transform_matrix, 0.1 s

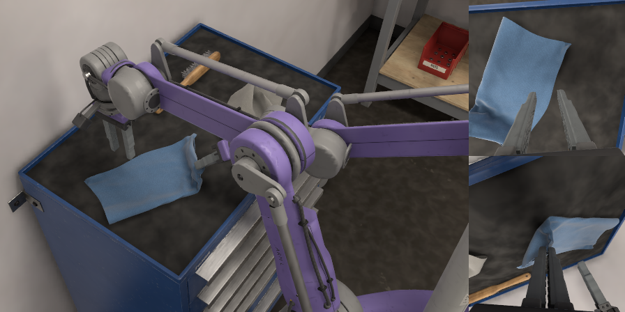R 372 324 1029, 38 51 -77, -43 83 35, 2. L 440 490 1030, -1 -1 -100, 68 73 -1, 34. Camera -391 416 1974, 63 -13 -77, -18 -98 2
right matrix: -0.822 -0.427 0.377 0.372 -0.197 0.834 0.515 0.324 -0.535 0.349 -0.770 1.029; gripper: 0.002
left matrix: -0.735 0.678 -0.006 0.440 0.678 0.735 -0.010 0.490 -0.002 -0.011 -1.000 1.030; gripper: 0.034

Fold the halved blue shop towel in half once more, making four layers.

right matrix: -0.822 -0.427 0.377 0.373 -0.197 0.834 0.516 0.324 -0.534 0.350 -0.769 1.029; gripper: 0.000
left matrix: -0.831 0.556 -0.009 0.445 0.556 0.831 -0.018 0.462 -0.002 -0.020 -1.000 1.035; gripper: 0.035
